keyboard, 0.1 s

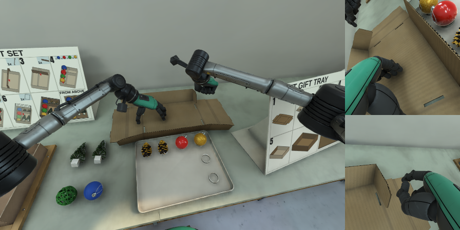R 135 387 492, 0 100 0, 64 0 77, 0, tips 33 78 94, 29 110 121, 5 41 64, -10 38 59, -22 38 54. L -80 468 423, 2 100 0, -97 2 -25, 96, tips 16 8 123, 21 -103 125, 4 -104 125, -12 -104 122, -28 -101 104. Base. Head -14 38. Camera 483, 2 72 70, 100 -3 0

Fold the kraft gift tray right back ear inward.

R> d6 r1 s13 L> x2
